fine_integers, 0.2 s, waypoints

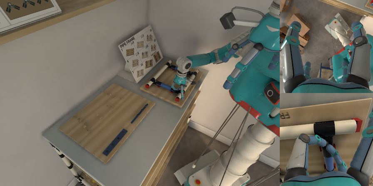R 168 -479 852, 0 0 -100, 93 -37 0, 5, tips 0 -9 111, 98 0 107, 0 9 111, -98 0 107. L 417 -17 1390, 0 0 -100, 0 -100 0, 126, tips 0 73 123, 73 0 123, 0 -73 123, -73 0 123. Base. Camera 770 129 1616, -33 -64 -70, -89 45 0
16800,-47913,85161,-25942,-17682,-40,495,0,-940,11109,9808,0,10652,0,895,11111,-9833,0,10654,41694,-1703,139037,-31403,1,60,12610,0,7271,12312,7280,0,12308,0,-7279,12309,-7280,0,12308,0,0,0

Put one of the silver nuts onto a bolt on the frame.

16741,-48018,85303,-26137,-18493,53,53,0,-740,11008,9816,0,10643,0,595,10911,-9933,0,10554,41720,-1764,139039,-31400,4,70,12610,0,7273,12311,7281,0,12307,0,-7280,12308,-7280,0,12308,2,-1,-1
